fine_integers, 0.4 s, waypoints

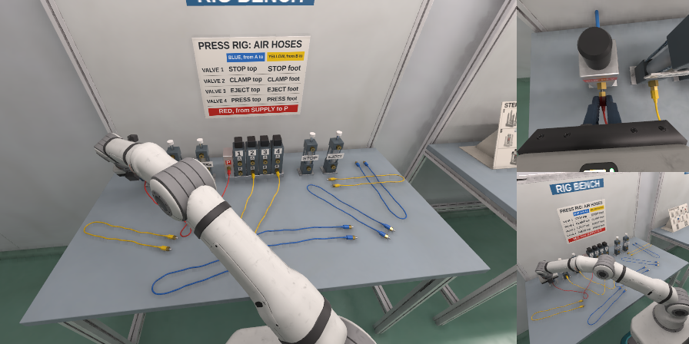R 670 510 883, 44 0 -90, 0 -100 0, 12. Base. Head -6 40. Camera 7 141 1431, 76 -8 -64, -10 -99 0
66979,51031,88331,-30605,-70,-7007,1240,0,0,0,-1030,6968

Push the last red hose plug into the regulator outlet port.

67945,50950,88305,-30581,-45,-7121,0,27,2,5,-1019,6976
